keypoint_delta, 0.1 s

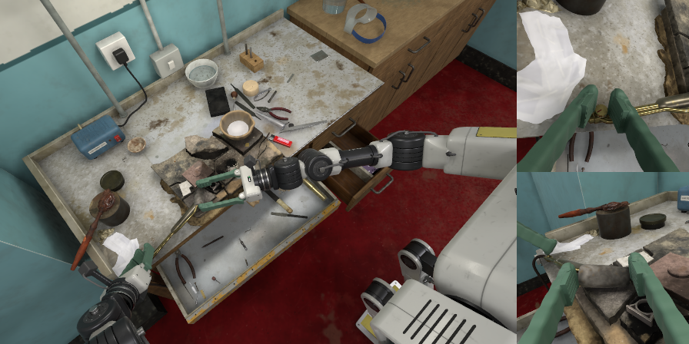R -186 749 336, -97 10 -21, -21 1 98, 58. L -335 771 181, -11 69 71, 83 -33 45, 13. Camera 808, -3 88 48, 100 4 0

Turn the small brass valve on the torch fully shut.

R500501500498500511502500491 L486506494524490505530488519
